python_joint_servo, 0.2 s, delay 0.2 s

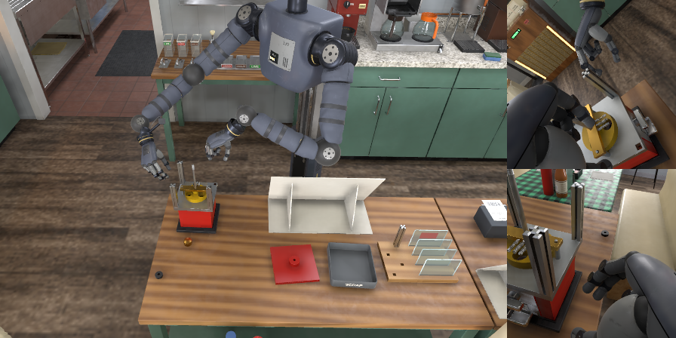R joints 45 22 -45 38 98 -63 -47, 590 -155 952, -34 39 -85, 72 69 3, 41, tips 15 19 124, 24 75 125, 6 75 125, -10 40 66, -21 39 60. L joints 26 24 -50 116 24 -75 15, 454 20 1063, 6 3 -100, -74 67 -3, 27, tips 15 -18 124, 15 -76 126, 6 -44 74, -10 -41 66, -22 -39 59. Torso joints 929. Base. Camera 1126 972 2000, -51 -56 -65, -75 66 1
right.servo_j([0.790, 0.378, -0.790, 0.670, 1.714, -1.104, -0.823])
right.gripper.move(0.041)
right.move_thumb(0.015, 0.019, 0.124)
right.move_index(0.024, 0.075, 0.125)
right.move_middle(0.006, 0.075, 0.125)
right.move_ring(-0.010, 0.040, 0.066)
right.move_little(-0.021, 0.039, 0.060)
left.servo_j([0.449, 0.418, -0.865, 2.025, 0.412, -1.309, 0.269])
left.gripper.move(0.027)
left.move_thumb(0.015, -0.018, 0.124)
left.move_index(0.015, -0.076, 0.126)
left.move_middle(0.006, -0.044, 0.074)
left.move_ring(-0.010, -0.041, 0.066)
left.move_little(-0.022, -0.039, 0.059)
torso.move(0.929)
base.move(0.000, 0.000, 0.000)

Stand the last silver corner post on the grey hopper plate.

right.servo_j([0.789, 0.379, -0.789, 0.670, 1.714, -1.104, -0.824])
right.move_thumb(0.015, 0.018, 0.124)
left.servo_j([0.352, 0.650, -0.724, 2.118, 0.528, -1.228, 0.261])
left.move_index(0.015, -0.075, 0.125)
left.move_middle(0.006, -0.044, 0.075)
left.move_little(-0.022, -0.039, 0.060)
